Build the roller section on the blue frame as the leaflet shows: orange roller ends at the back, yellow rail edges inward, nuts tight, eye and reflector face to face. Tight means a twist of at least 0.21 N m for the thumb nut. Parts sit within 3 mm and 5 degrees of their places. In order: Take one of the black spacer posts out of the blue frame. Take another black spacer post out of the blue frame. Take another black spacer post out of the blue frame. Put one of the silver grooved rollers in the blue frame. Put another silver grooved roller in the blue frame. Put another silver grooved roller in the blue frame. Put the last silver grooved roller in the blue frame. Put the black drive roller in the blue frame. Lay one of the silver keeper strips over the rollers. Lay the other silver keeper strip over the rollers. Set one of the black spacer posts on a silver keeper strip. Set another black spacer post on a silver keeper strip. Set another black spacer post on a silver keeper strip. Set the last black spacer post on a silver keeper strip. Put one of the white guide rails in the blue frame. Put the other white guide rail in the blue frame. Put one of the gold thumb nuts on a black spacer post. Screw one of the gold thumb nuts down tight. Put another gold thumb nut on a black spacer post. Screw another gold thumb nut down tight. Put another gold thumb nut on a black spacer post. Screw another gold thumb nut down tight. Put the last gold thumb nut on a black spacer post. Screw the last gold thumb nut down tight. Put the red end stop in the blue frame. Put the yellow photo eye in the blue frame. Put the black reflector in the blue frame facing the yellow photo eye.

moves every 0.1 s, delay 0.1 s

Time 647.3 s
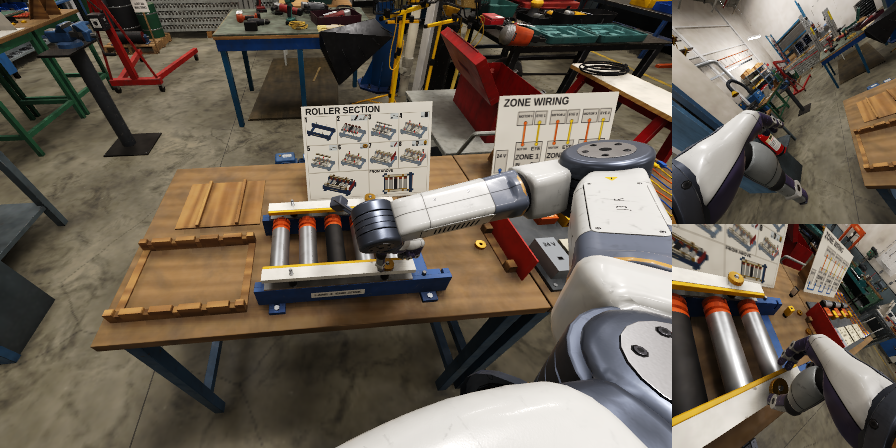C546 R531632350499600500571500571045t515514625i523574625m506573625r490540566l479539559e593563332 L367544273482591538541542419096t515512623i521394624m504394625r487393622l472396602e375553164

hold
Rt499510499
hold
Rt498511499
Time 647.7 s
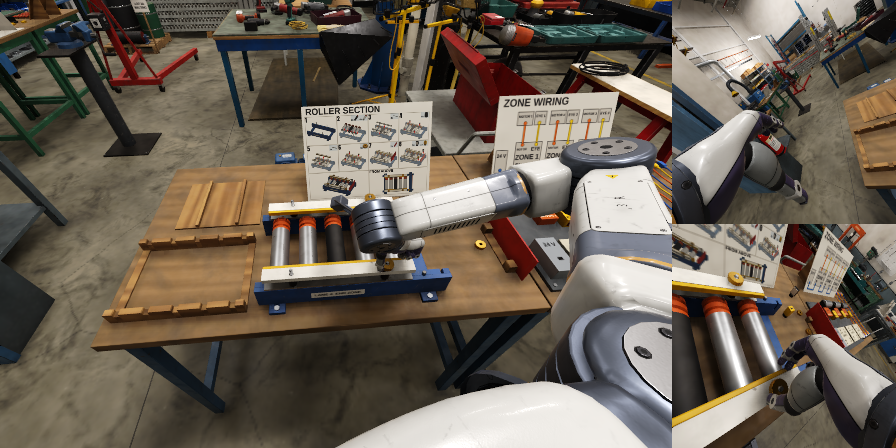C546 R531632350499600500571500571045t516513625i523574625m506573625r490540566l479539559e593562332 L367544273482591538541542419096t515512623i521394624m504394625r487393622l472396602e376553164

hold
Rt498512499
Rt498510499
hold
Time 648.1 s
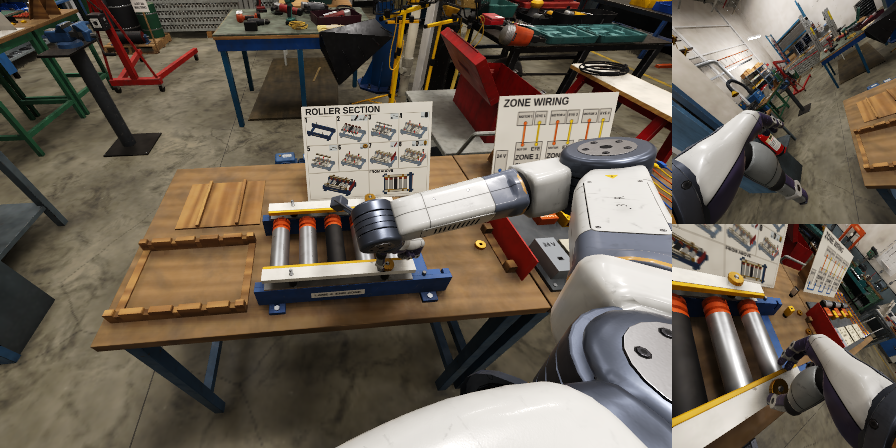C546 R531632350499600500571500571045t516514625i523574625m506573625r490540566l479539559e593562332 L367544273482591538541542419096t515512623i521394624m504394625r487393622l472396602e376553164

Rt498510499
R503501501
Rt498511499
R502501501t498513498
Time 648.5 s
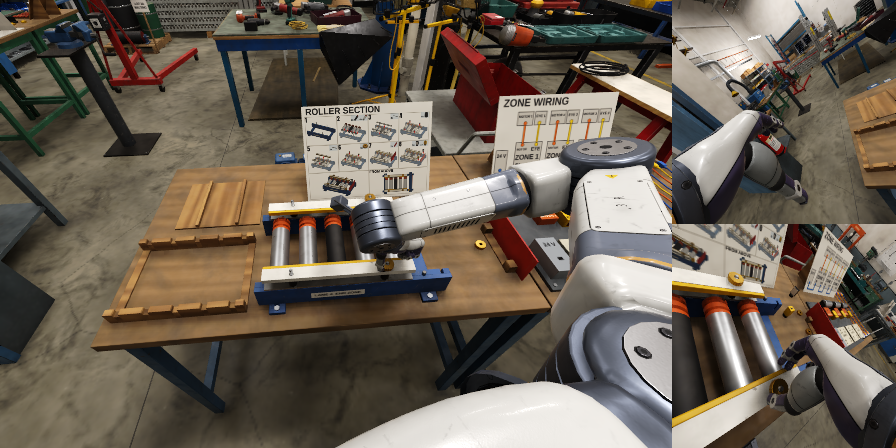C546 R531632350499600500571500571045t516514625i523574625m506573625r490540566l479539559e593562333 L367544273482591538541542419096t515512623i521394624m504394625r487393622l472396602e376553164

R502501502t498512498
hold
Rt499510499
hold
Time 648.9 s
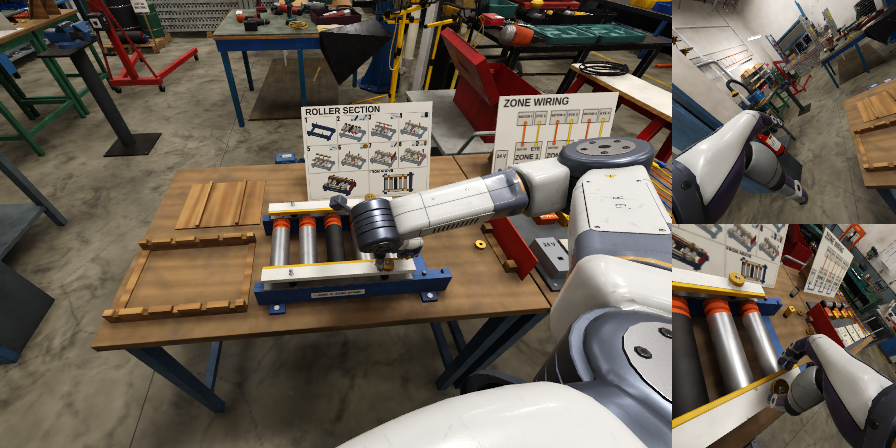C546 R531632351499600500571500571044t516514625i523574625m506573625r490540566l479539559e593563333 L367544273482591538541542419096t515512623i521394624m504394625r487393622l472396602e376553164

hold
hold
hold
Rt497509499
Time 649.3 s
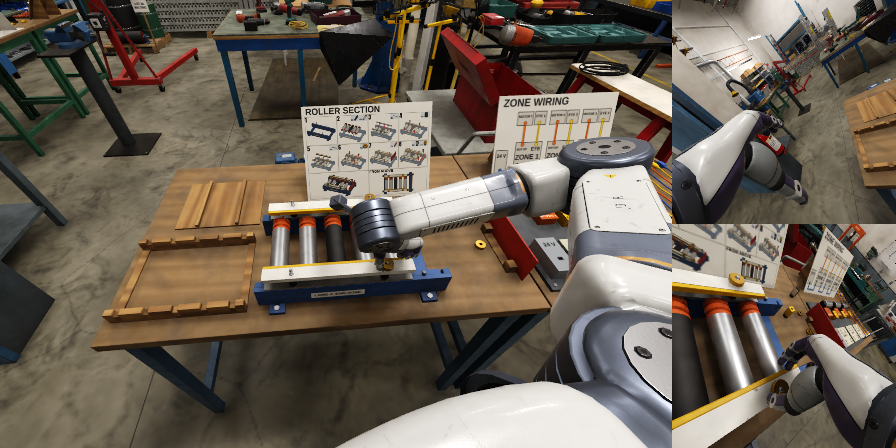C546 R531632351499600500571500571044t517514625i523574625m506573625r490540566l479539559e593563333 L367544273482591538541542419096t515512623i521394624m504394625r487393622l472396602e376553164

hold
hold
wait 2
R502501501
R502501501
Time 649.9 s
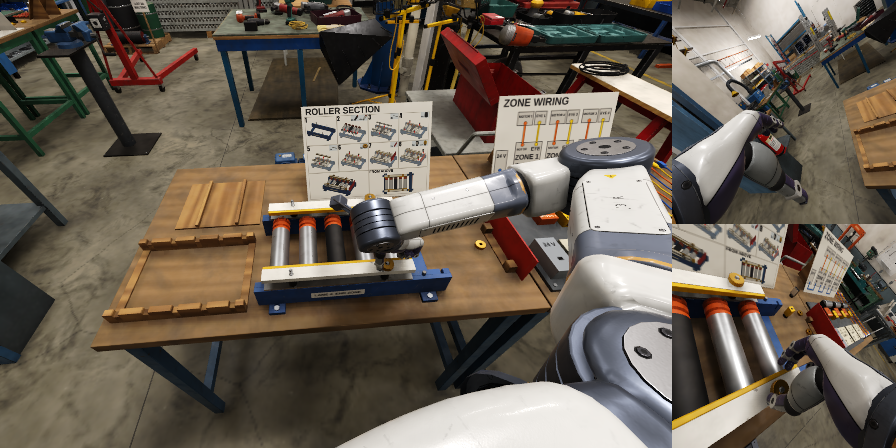C546 R531632351499600500571500570045t517514625i523574625m506573625r490540566l479539559e593563333 L367544273482591538541542419096t515512623i521394624m504394625r487393622l472396602e376553164

Rt497511499
Rt498510499
hold
Rt498509499
Rt498510499
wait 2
Rt497509499
hold
R503501501
Rt496509499
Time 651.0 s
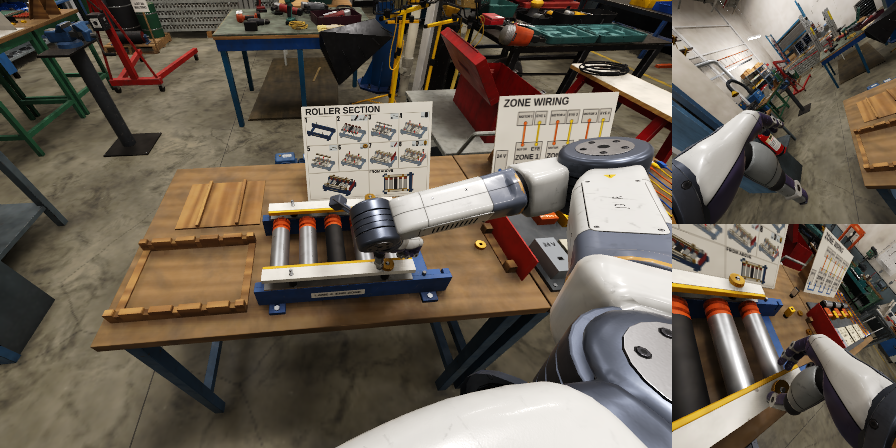C546 R531632351499600500571500570043t517515625i523574625m506573625r490540566l479539559e593563333 L367544273482591538541542419096t515512623i521394624m504394625r487393622l472396602e376553164

hold
Rt496510499
R502500501
Rt496509499
hold
Rt495509499
Rt495510498
Rt495511498
Rt495512498
hold
Rt494512498
Rt494513498
Rt494514497
hold
Rt494514497
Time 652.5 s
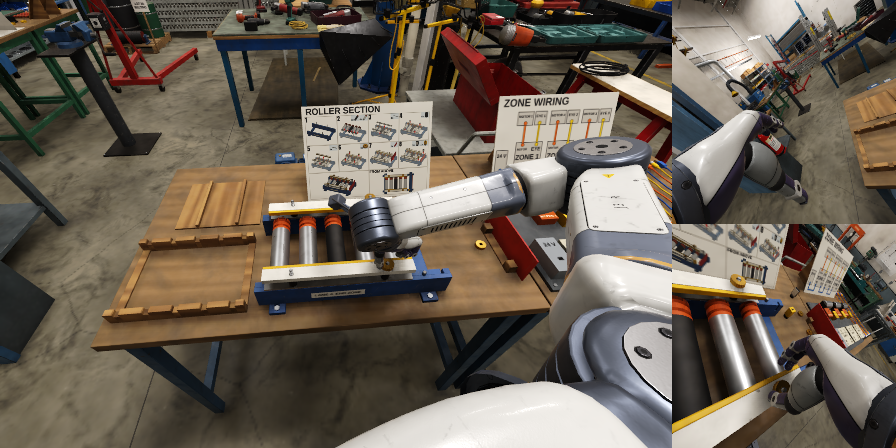C546 R530632351499600500571500570041t516518625i523574625m506573625r490540566l479539559e592563333 L367544273482591538541542419096t515512623i521394624m504394625r487393622l472396602e376553164

Rt494514497
R504500501t494515497
R503501502
hold
Rt495514497
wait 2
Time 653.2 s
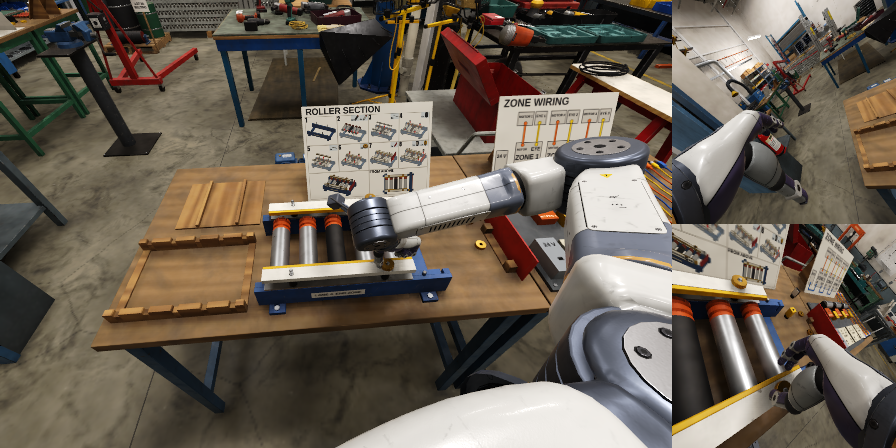C546 R530632352499600500571500570039t515520624i523574625m506573625r490540566l479539559e592563333 L367544273482591538541542419096t515512623i521394624m504394625r487393622l472396602e376553164

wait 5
R501500500
R498501500t495513498
R497501498t495510498
R497500495t496507499
R498500493t497501500
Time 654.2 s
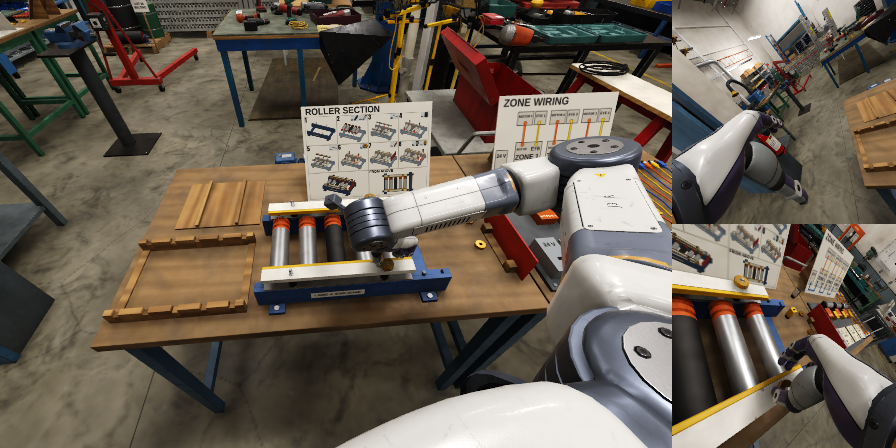C546 R528632351499600500571500570033t515526624i523574625m506574625r490540566l479539559e590563334 L367544273482591538541542419096t515512623i521394624m504394625r487393622l472396602e376553164

R499500492t499496501
R500500494t500494501
Rt501494501
Rt501496500
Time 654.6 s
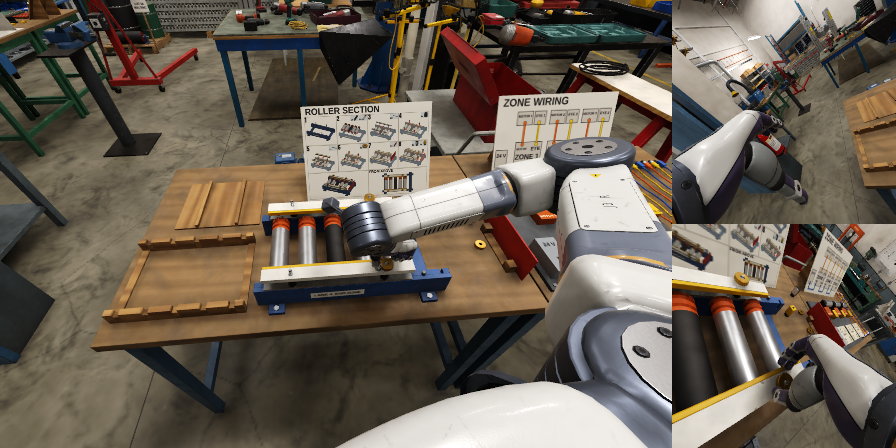C546 R527632349500600500571500570034t513524624i523574625m506574625r490540566l479539559e589564335 L367544273482591538541542419096t515512623i521394624m504394625r487393622l472396602e375553164

hold
Rt501499500
R500500500500496500500
R500500499500489500500
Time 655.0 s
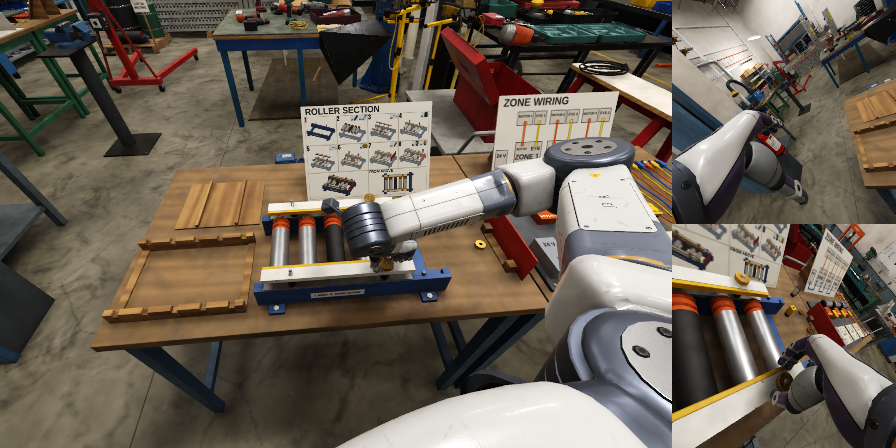C547 R527632349500600500571500570038t514520624i523574625m506574625r490540566l479539559e589564335 L367544273482591538541542419096t515512623i521394624m504394625r487393622l472396602e375553164

R501500498500483500500
R501500497500481500500
R502499496500481500500
R501499496500481500500
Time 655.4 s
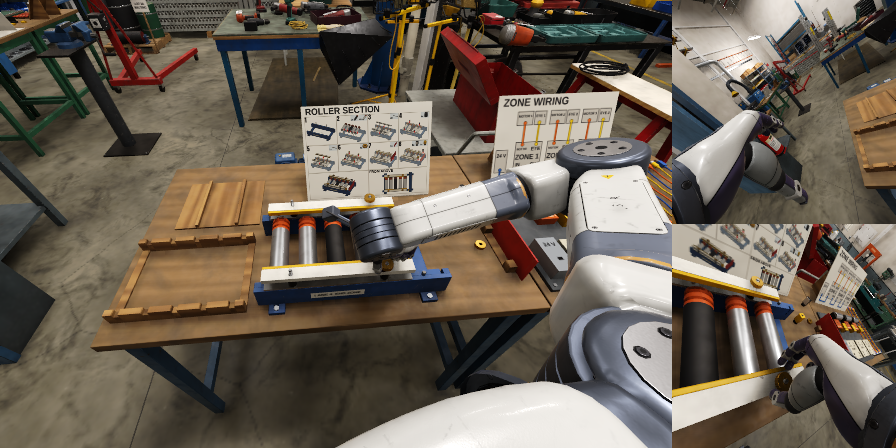C546 R527632348500600500556500583038t515520624i523574625m506574625r490540566l479539559e593563332 L367544273482591538541542419096t515512623i521394624m504394625r487393622l472396602e375553164

R501500497500481500500
R502500498500480500500e518493488
R503500499500481500500 Le500500500
R502500499500481500500e519494484
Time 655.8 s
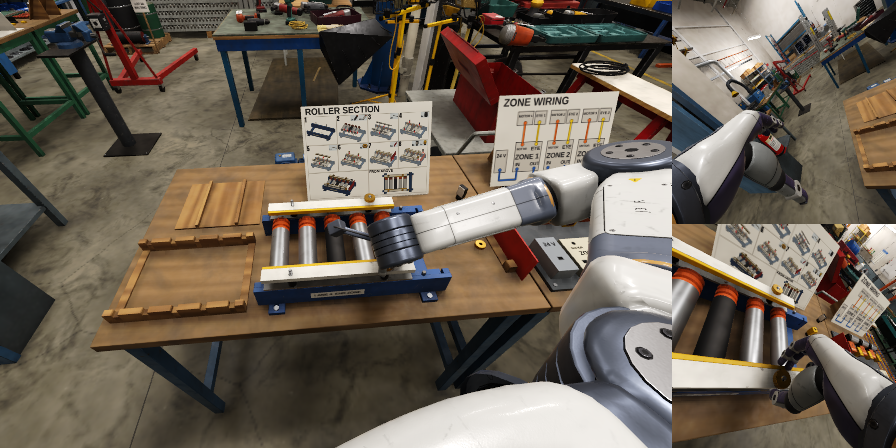C546 R528631347500600500532500595038t515520624i523574625m506574625r490540566l479539559e599560328 L367543273482591538541542419096t515512623i521394624m504394625r487393622l472396602e375553165

R501500498500485500500 Le502494497
Re510502492
R501501500500498501500
hold
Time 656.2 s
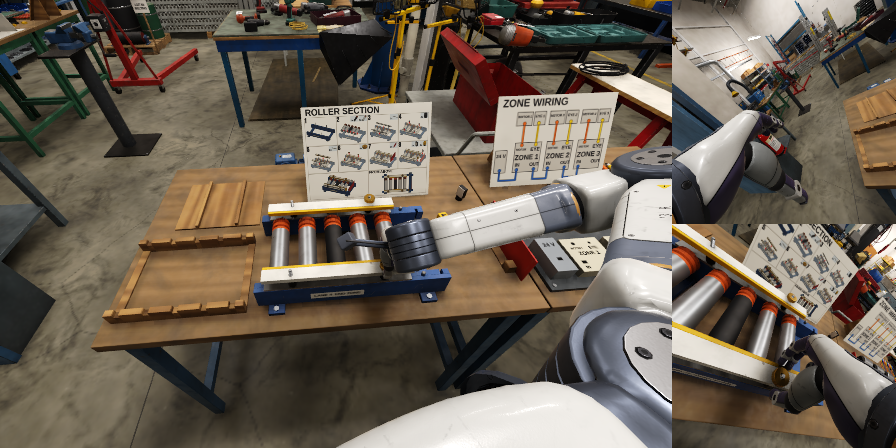C546 R528632346500600500512500599038t515520624i523574625m506573625r490540566l479539559e605560323 L367544273482591538541542419096t515512623i521394624m504394625r487393622l472396602e375553164

R500501501500500500500t500505500i500496500m500495500
hold
Rt500505500i500496500m500495500
Rt500504500i500496500m500495500
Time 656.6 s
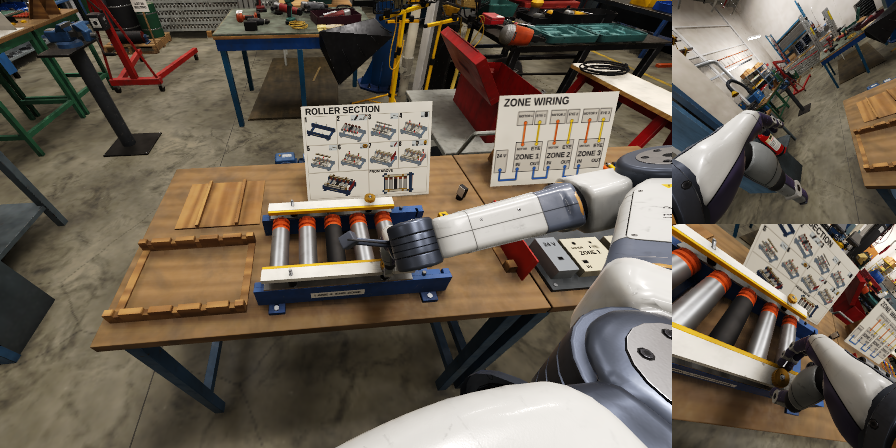C547 R528632346500600500512500599032t515524624i523571625m506570625r490540566l479539559e606560323 L367544273482591538541542419096t515512623i521394624m504394625r487393622l472396602e375553164

Rt500504500i500496500m500495500
Rt500505500i500496500m500495500
Rt500505500i500495500m500494500
R500500500t499500500i500495500m500494500
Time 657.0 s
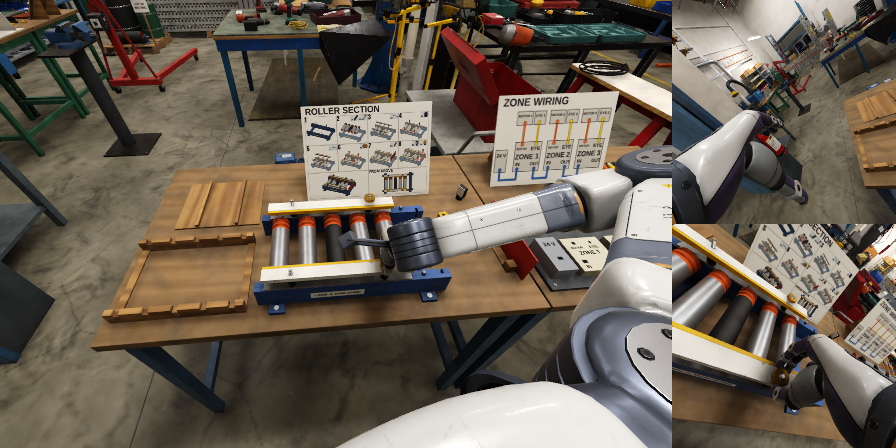C546 R528632346500600500512500599023t515527625i524567625m506565626r490540566l479539559e605560323 L367544273482591538541542419096t515512623i521394624m504394625r487393622l472396602e375553164

Ri500495500m500494500
Ri500495500m500499499
Rt501509498i499497499m500496498
Rt502525492i498491496m500489494r500501498l500500498
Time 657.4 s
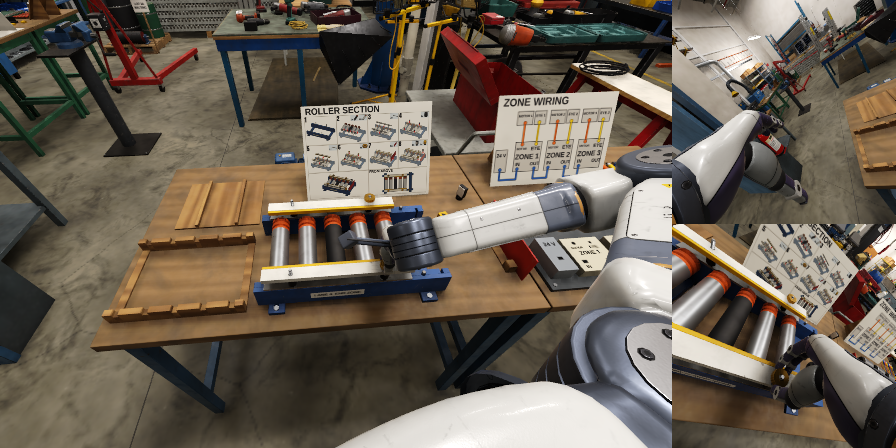C547 R528632347500600500512500599020t515527625i524562626m506561626r490540566l479539559e605560323 L367544273482591538541542419096t515512623i521394624m504394625r487393622l472396602e375553164

Rt503532488i498486495m499485493r500500497
Ri498485494m499484492r500500497l501500497
Rt503530487r500500497
Rt503530487i497485494r500500497l501500498
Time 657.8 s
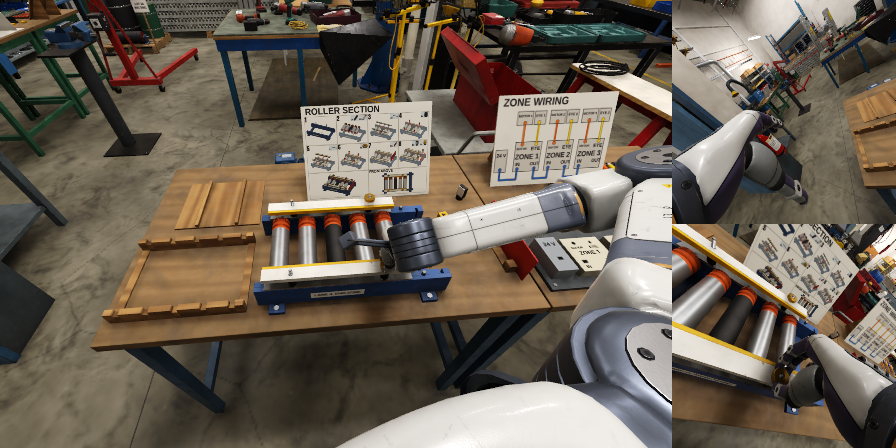C546 R528632346500600500512500599014t515532624i525561625m505560625r490540563l479539557e605560323 L367544273482591538541542419096t515512623i521394624m504394625r487393622l472396602e375553164

Rt503531487i496484494m500484493l500500498
Rt503532486m500484492r500500497l500500498
Rt504533484i496483493m499483491l500500498
R499499501t504537482i497481492m498481490r500501497l500500498
R498498501t504539480i497480491l500501498
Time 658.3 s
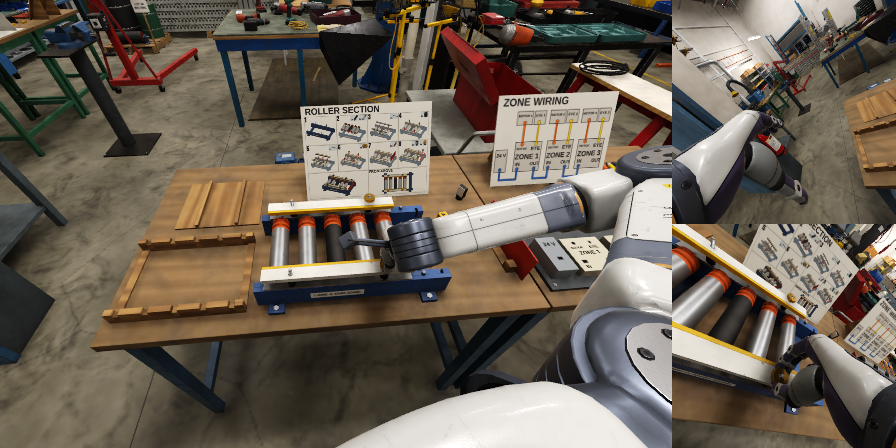C546 R529632346500600500512500599014t515531624i524561625m507559625r490540559l479539554e605560323 L367544273482591538541542419096t515512623i521394624m504394625r487393622l472396602e375553164

R499496501r500501498
R499495501t505538481m500481490
R499495501
Rr500501499l500501499
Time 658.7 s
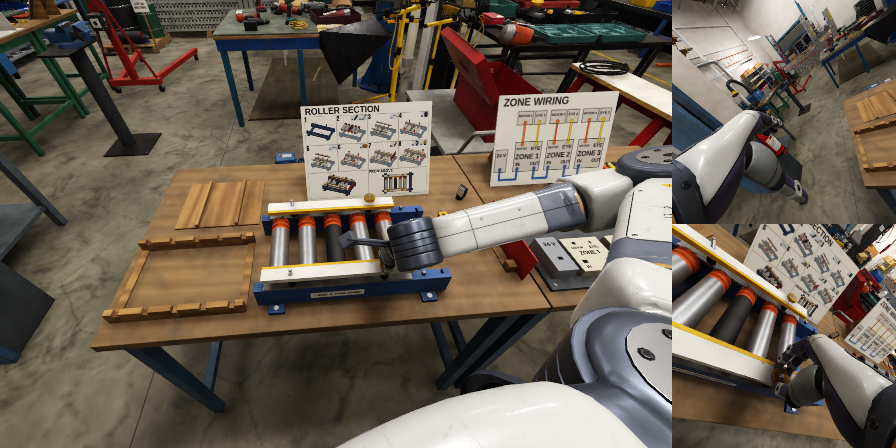C547 R528632346500600500512500599013t515532624i526560625m506559625r490541557l479540552e605559323 L367544273482591538541542419096t515512623i521394624m504394625r487393622l472396602e375553164

hold
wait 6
R497494500
R497493500
R497492500
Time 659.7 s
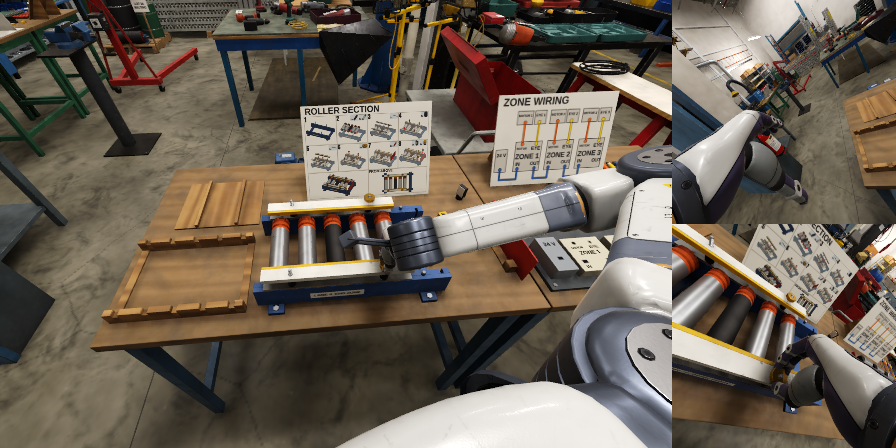C547 R529632346501600499513500599013t517531624i527560625m509559625r490542556l479541551e605559322 L367544273482591538541542419096t515512623i521394624m504394625r487393622l472396602e375553164

R497491500
hold
R497491500
Rt504539480i494482493r500501500l500501500
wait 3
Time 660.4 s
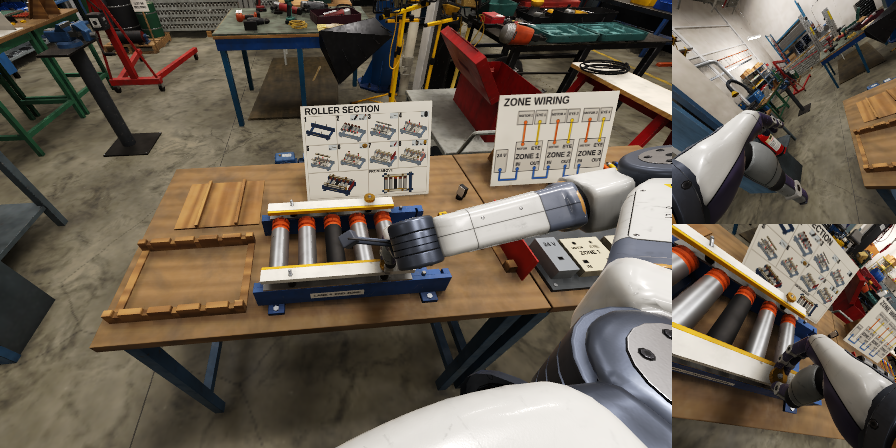C547 R529631346501600499513501599014t517531624i525562625m509559626r490543556l479542551e605559322 L367544273482591538541542419096t515512623i521394624m504394625r487393622l472396602e375553164

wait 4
R497493500
R497495500
R497497500
R497499500
R497500500
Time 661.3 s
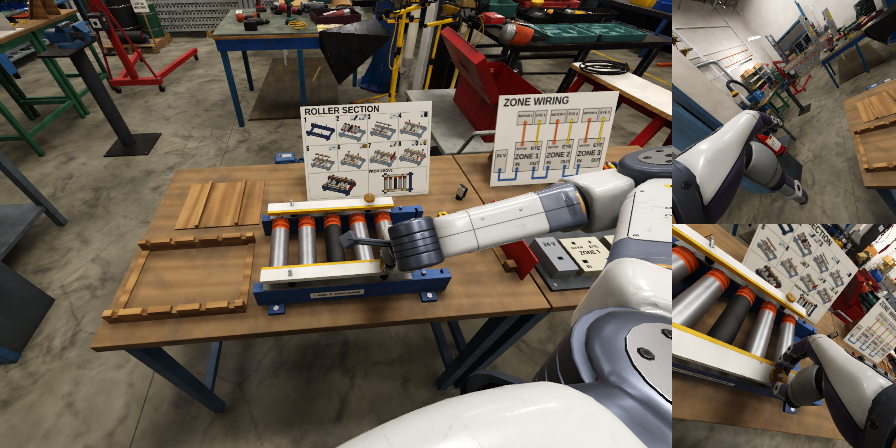C547 R529632346500600500513500599014t517531624i525562625m509559625r490543556l479542551e606559322 L367544273482591538541542419096t515512623i521394624m504394625r487393622l472396602e375553164

R497500500
hold
R497500500
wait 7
R497500500500507500500
R497500500500514500500e485500513
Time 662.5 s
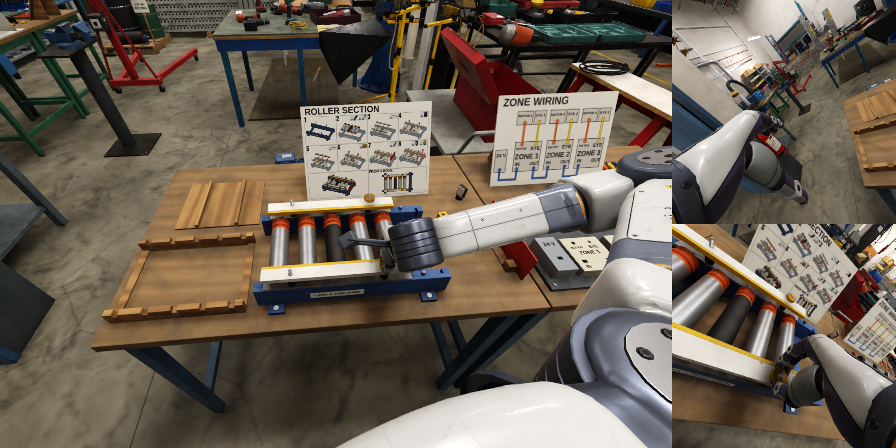C546 R529632346500600500513500599014t517531624i525562625m509559625r490543556l479542551e605560323 L367544273482591538541542419096t515512623i521394624m504394625r487393622l472396602e375553164

R497501500500517500500 Le500500500
R497501500500516500500e484502513
R498501500499511500500 Le499504502
Rt508541479i496479491m495478489e494499505
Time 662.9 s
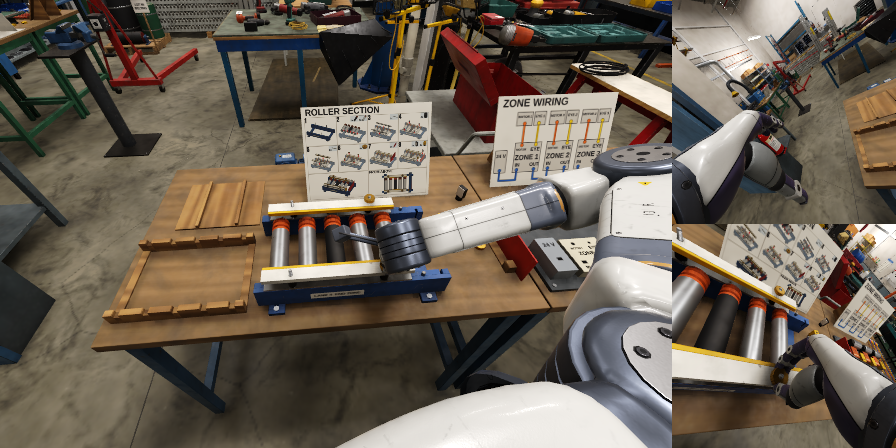C546 R529633346500600501532499595013t512532624i525561625m509560625r490543556l479542551e600562327 L367545273482591538541542419096t515512623i521394624m504394625r487393622l472396602e375553164

hold
hold
R492500498500499501500t513522488i493480492m497484491
hold
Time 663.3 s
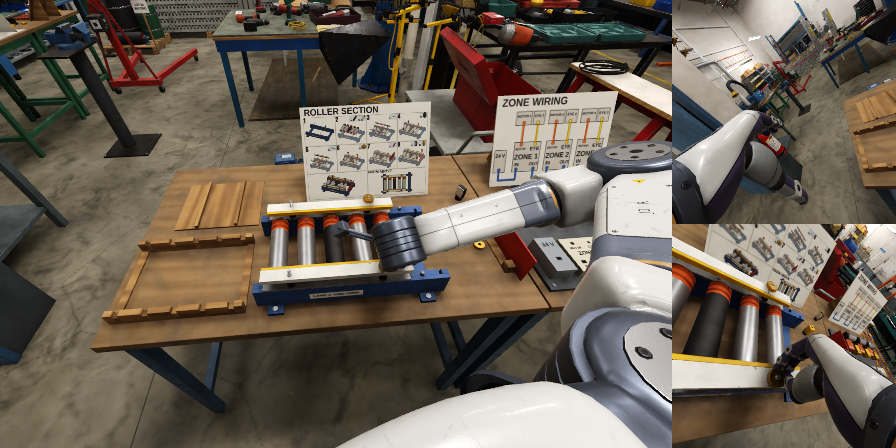C547 R529633347500600500537500593000t506550617i527557624m508552623r490543556l479542551e599561328 L367544273482591538541542419096t515512623i521394624m504394625r487393622l472396602e374553164

hold
Ri498480491m499483491
Rt515519490
Ri500480491
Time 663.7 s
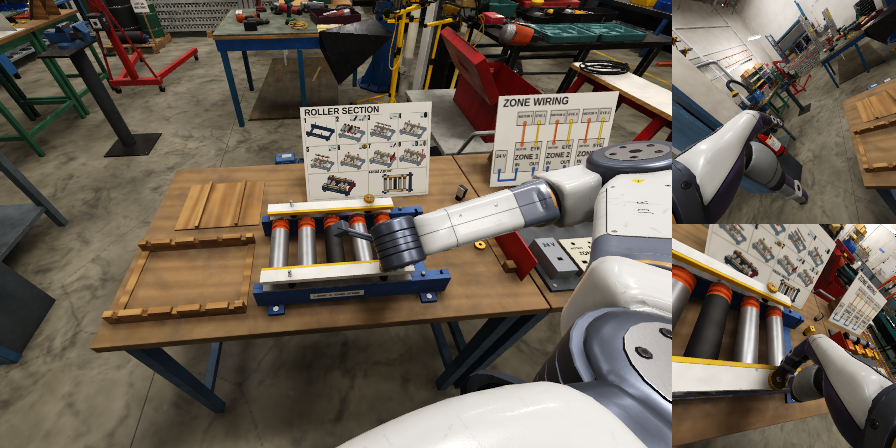C547 R529633347500600501537499593000t504553616i519557625m505552623r490543556l479542551e599561327 L367544273482591538541542419096t515512623i521394624m504394625r487393622l472396602e375553163

Rt515520489m499483490
hold
Rt514516492i495482492m499485491l500499500
Rt510499501i495494497m499498497r500498503l500498503
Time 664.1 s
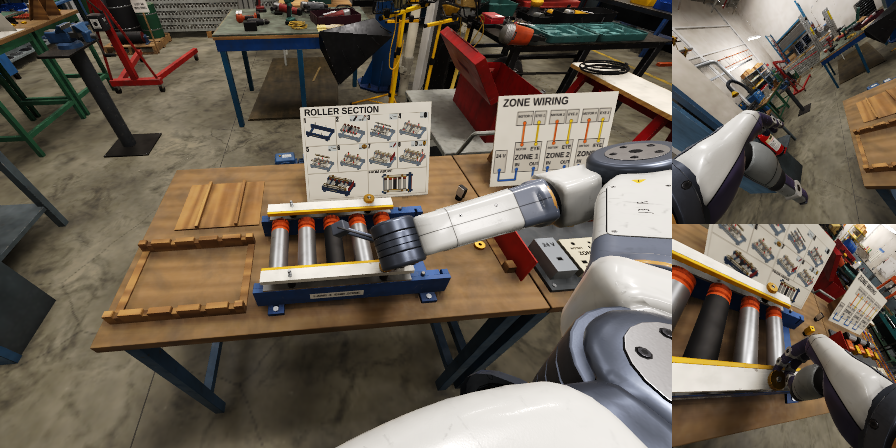C547 R529633347500600501537499593000t504554616i527555625m506552624r490543556l479542551e599561327 L367544273482591538541542419096t515512623i521394624m504394625r487393622l472396602e375553163

Rt505474508i497511500m500515500r500499505l500497506
Rt510463510i498518501m500516500r500497507l499499506
Rt511461510i500519501m500518501r500498507l500499505
Rt513456510i499513501m500511501r500499505l500500503
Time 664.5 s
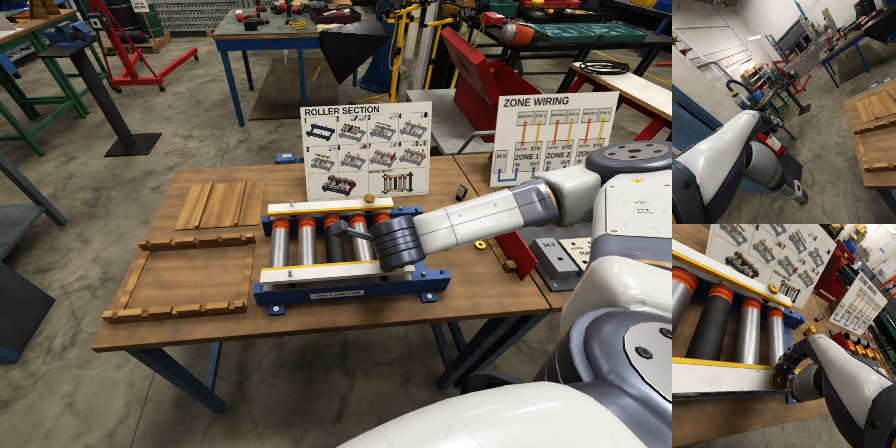C547 R529633347500600501537499593000t504554614i524563624m506563624r490541561l479540556e599561327 L367544273482591538541542419096t515512623i521394624m504394625r487393622l472396602e375553163

Rt514452509i499504500
Rt516448508l500500501
Rt518443506
Rt521443505
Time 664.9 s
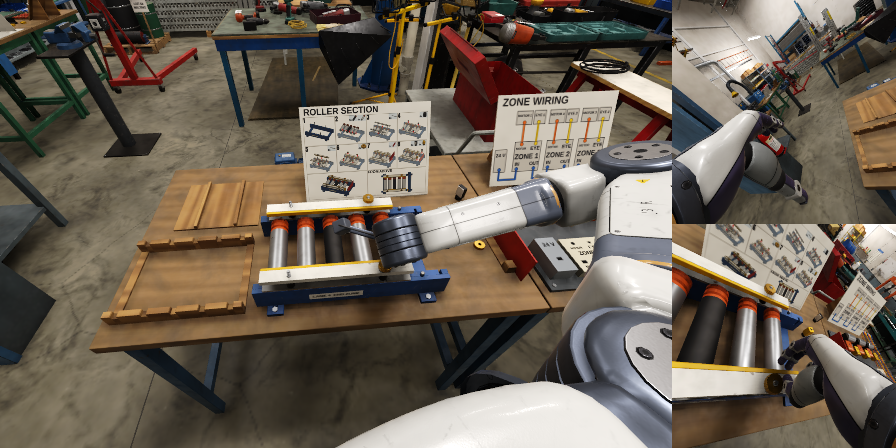C547 R530632348500600501537499593012t507547616i524575625m506574625r490540566l479539559e599561326 L367544273481591538541542419096t515512623i521394624m504394625r487393622l472396602e374553163

Rt523444504
Rt524445502
R485504486498495501500t519445502
R485505486498487501500t520444502
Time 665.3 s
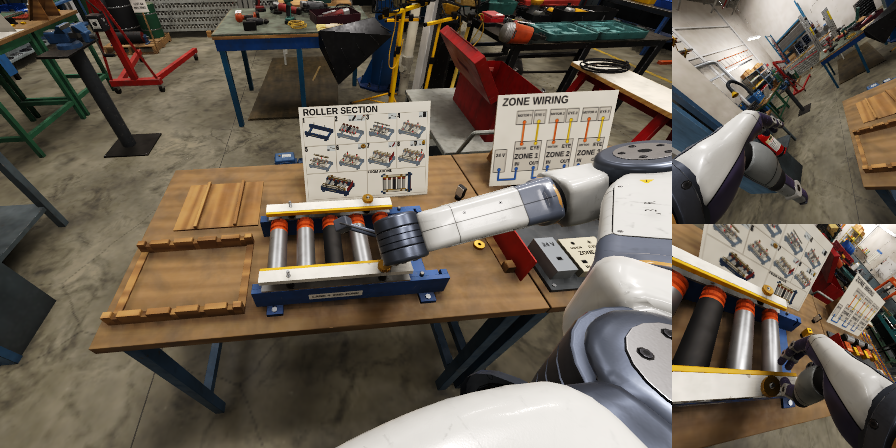C547 R530632349501600502537498593017t509542619i524574625m506574625r490540566l479539559e599560326 L367544273481591538541542419096t515512623i521394624m504394625r487393622l472396602e374553163

R486505485498476501500t517444502
R487505485498466501500t518444502
R488506484498457500500t517444501
R490507484497449500500t516447501
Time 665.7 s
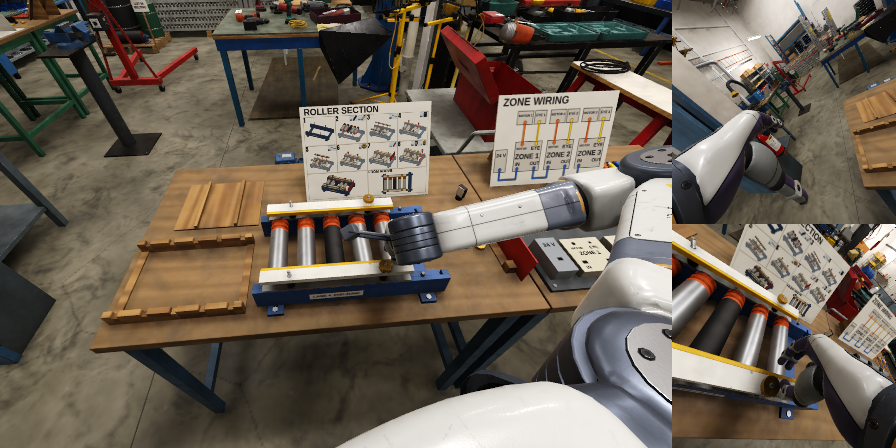C547 R530631349500600502511498599021t506538621i524574625m506574625r490540566l479539559e606559320 L367544273482591538541542419096t515512623i521394624m504394625r487393622l472396602e374553163

R497502496500449500500t503501499
R501501501500453501500t495526502
R502501502500457501500t495529502
R502501501500460501500t496519500
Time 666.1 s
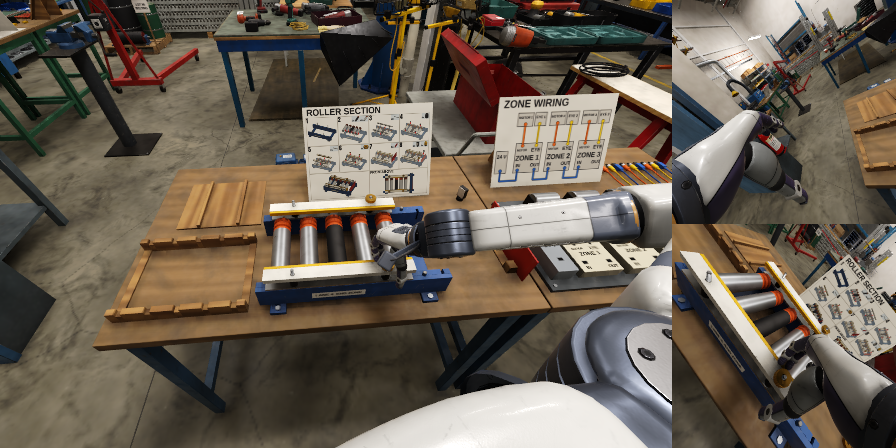C546 R528633346501600499447501585059t519500624i524574625m506574625r490540566l478539559e618556309 L367545273482591538541542419096t515512623i521394624m504394625r487393622l472396602e376553164

R500500500500464501500
R499500500500466501500
R500500501500466501500
R501500501500465500500
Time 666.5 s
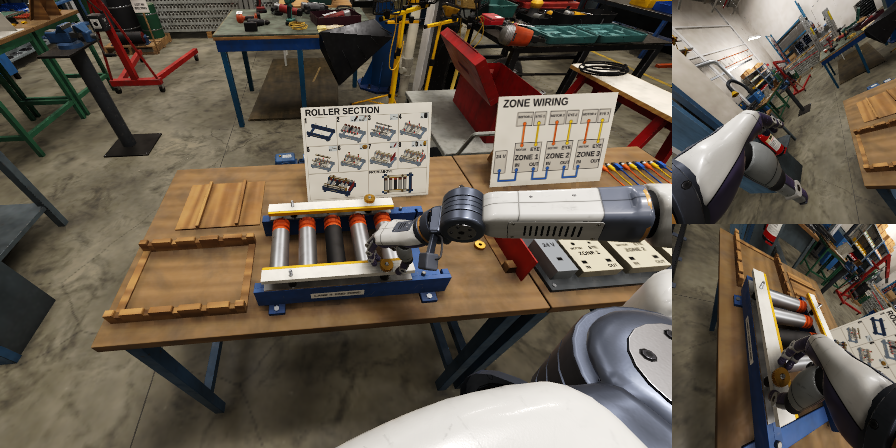C546 R528633346501600499412501548040t516519624i524574625m506574625r490540566l478539559e620556305 L367545273482591538541542419096t515512623i521394624m504394625r487393622l472396602e376553164

R500500501500464500500
R499500500500463501500
R499500500500457501500
R499499500500451500500e476500530
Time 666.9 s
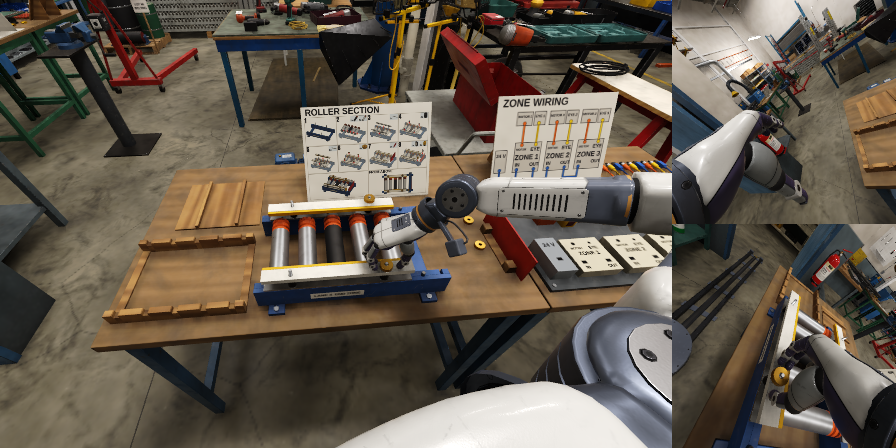C547 R528633346501600500400501508040t515519624i524574625m506574625r490540566l478539559e617556309 L367544273482591538541542419096t515512623i521394624m504394625r487393622l472396602e375553164

R498499501500445500500 Le499502501
R499500501500444500500e464500538
R500501500500443500500 Le498506503
R499498501500442499500e458496535
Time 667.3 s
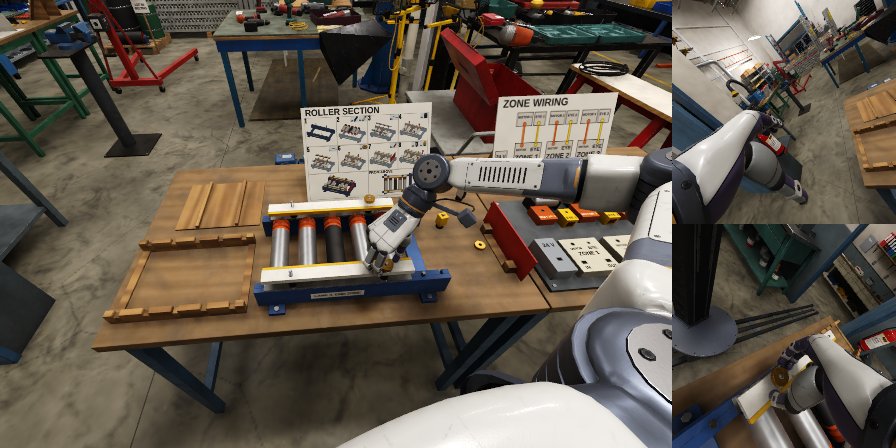C547 R528633346500600500423500436040t516519624i524574625m506574625r490540566l478539559e607558321 L367545273482591538541542419096t515512623i521394624m504394625r487393622l472396602e375553164

R500501499500442499500 Le499503501
R499500500500442499500e458496528
R500502500500442499500
R499499501501442499500
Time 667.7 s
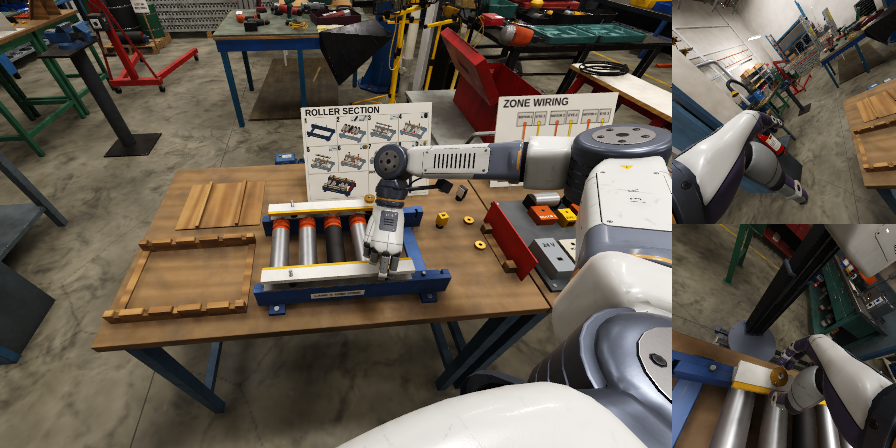C546 R528632346499600500491500400040t516519624i524574625m506574625r490540566l478539559e592557333 L367544273482591538541542419096t515512623i521394624m504394625r487393622l472396602e375553164

R500500500501448498500e471496514
R501500499501455498500 Le500502501
R501500500501465499500
R501500500500474500500
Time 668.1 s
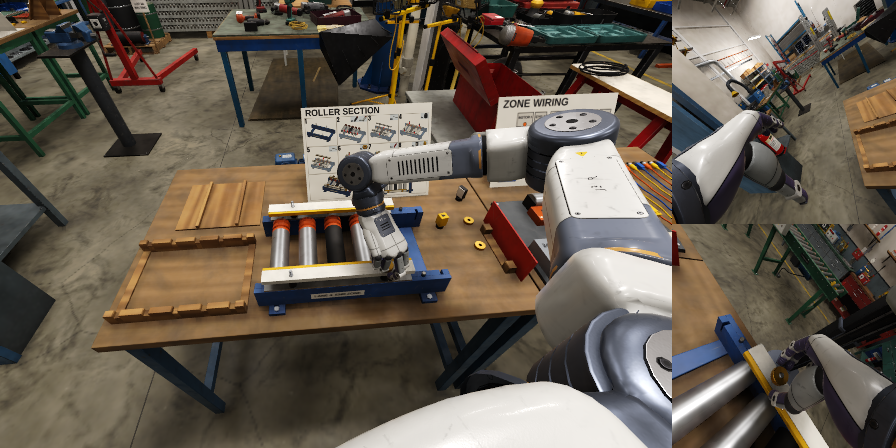C546 R528632347500600500559500419040t516519624i524574625m506574625r490540566l478539559e580556339 L367545273482591538541542419096t515512623i521394624m504394625r487393622l472396602e376553164

R500499501500485500500
R501500500
hold
hold
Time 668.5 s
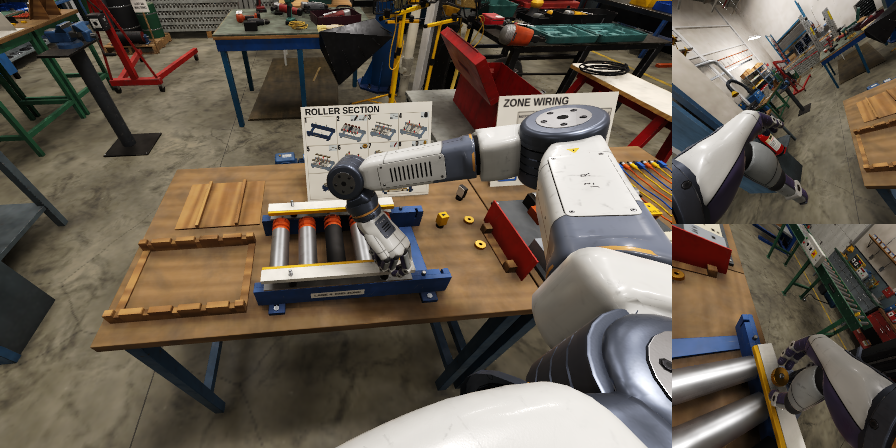C546 R528632347499600500577500436040t516519624i524574625m506574625r490540566l478539559e578555340 L367544273482591538541542419096t515512623i521394624m504394625r487393622l472396602e375553164

hold
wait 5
R499499501e497496501
R498498501t500506499i500498500m500497499r500500499l500500499 Le500500500
Rt499504500i500496500m500496500r499500500l501500500
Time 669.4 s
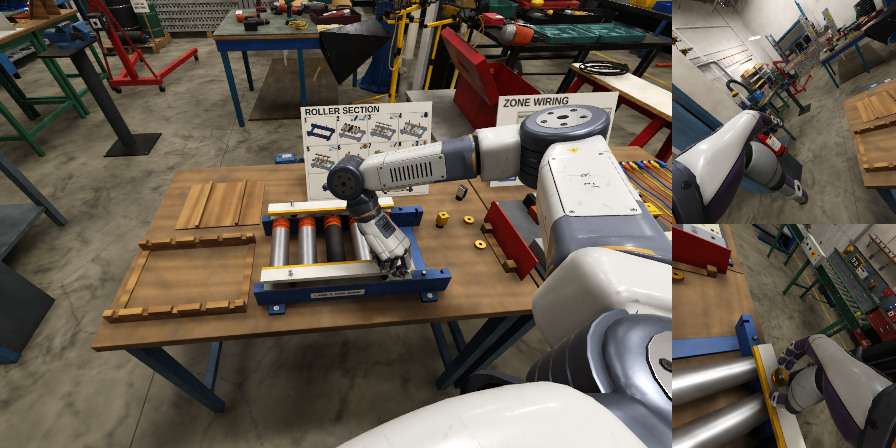C547 R528632347500600500576500435040t516519624i524574625m506574625r490540566l478539559e578555340 L367544273482591538541542419096t515512623i521394624m504394625r487393622l472396602e375553164

R500500500t499504500i500496500m500496500r500500501
Rt500503500i500496500m500496500r500500501l500500501
Rt500504500i500496500m500496500
Ri500496500m500501500
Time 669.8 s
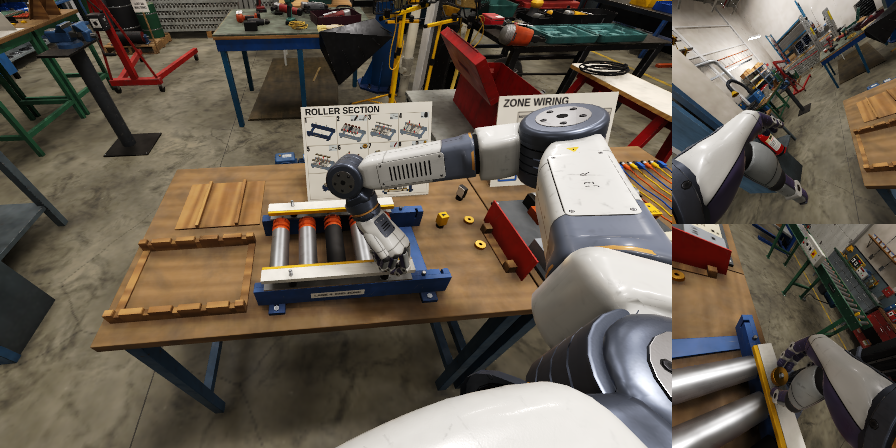C547 R528631347500600500576500436031t515524624i524570625m506570625r490540566l479539559e578555340 L367544273482591538541542419096t515512623i521394624m504394625r487393622l472396602e375553164

Rt500503500i500501500m500501500
Rt500503500
Rt500504500
hold
